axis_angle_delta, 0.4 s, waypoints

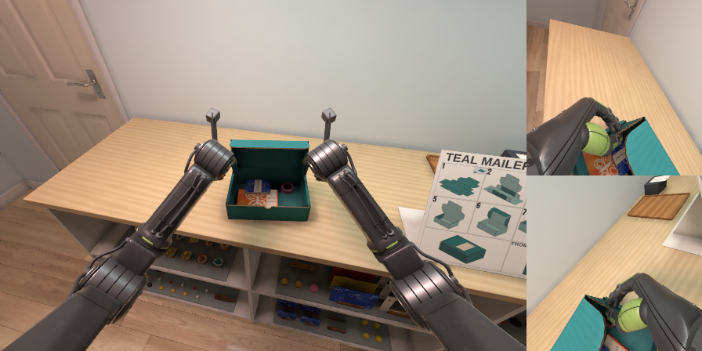R 652 -134 1021, 67 46 -58, 27 -88 -38, 1, tips 17 40 123, 24 55 125, 10 58 123, -10 43 55, -22 42 51. L 657 95 1019, 65 -49 -58, -31 -87 39, 1, tips 16 -40 123, 23 -55 124, 10 -57 123, -10 -42 56, -22 -42 51. Base. Head 0 41. Camera 108 0 1450, 75 0 -66, 0 -100 0

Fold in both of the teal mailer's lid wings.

right position: -1.2 0.8 -1.2; rotation: 0.12 -0.96 0.24 7.7; gripper: 0.0; thumb: 0.6 2.7 -1.4; index: -0.3 -1.2 -0.5; middle: -0.5 -1.7 -0.8; ring: 0.0 -0.1 0.1; little: 0.0 0.0 0.0
left position: -1.2 -0.8 -1.2; rotation: -0.12 -0.96 -0.23 7.4; gripper: 0.0; thumb: 0.5 -2.9 -1.5; index: -0.2 0.9 -0.4; middle: -0.4 1.6 -0.7; ring: 0.0 0.0 0.1; little: 0.1 0.1 0.1
base: 0.0 0.0 0.0
head: 0.1 0.0
